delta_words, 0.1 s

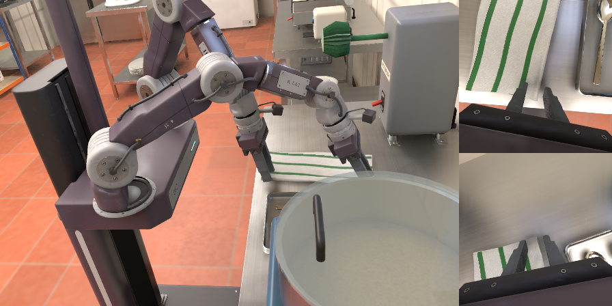R 282 626 828, 44 89 -11, -26 1 -97, 35. L 30 628 898, 23 97 -5, -26 1 -97, 34. Camera 1551, -6 52 85, 99 12 0

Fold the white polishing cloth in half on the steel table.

R down 1 tipnear 1 close 1 L left 1 down 1 tipnear 1 close 1
